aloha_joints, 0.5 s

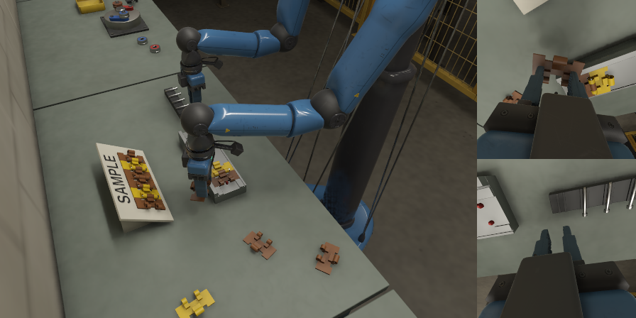R joints 0 3 101 0 -105 -7, 454 -217 74, 0 0 -100, 11 -99 -1, 24. L joints -7 17 85 0 -101 -22, 536 160 82, 0 0 -100, -48 -88 0, 43. Torso joints 800. Base. Camera 667 756 797, -25 -65 -71, -94 35 0
[-0.121, 0.293, 1.482, 0.000, -1.771, -0.381, 0.45, 0.007, 0.056, 1.765, 0.005, -1.824, -0.117, 0.25, 0.800, 0.000, 0.000, 0.000]

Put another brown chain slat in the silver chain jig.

[-0.229, 0.247, 1.549, 0.007, -1.794, -0.634, 0.35, 0.146, 0.073, 1.673, -0.002, -1.747, -0.257, 0.25, 0.800, 0.000, 0.000, 0.000]
